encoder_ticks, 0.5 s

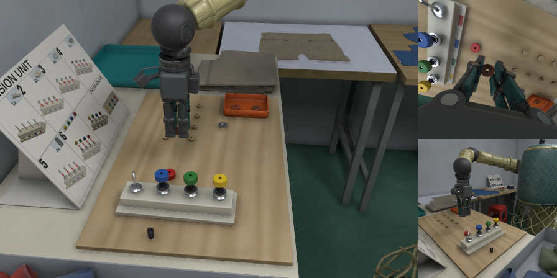R joints 100 5 73 79 -77 -76 -131, 770 202 928, 1 1 -100, 39 -92 0, 23. Torso joints 632. Base. Camera 374 843 1426, 36 -73 -58, -90 -44 0
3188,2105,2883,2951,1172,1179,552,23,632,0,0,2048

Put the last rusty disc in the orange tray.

3198,2256,2854,3096,1145,1206,552,19,631,0,0,2048
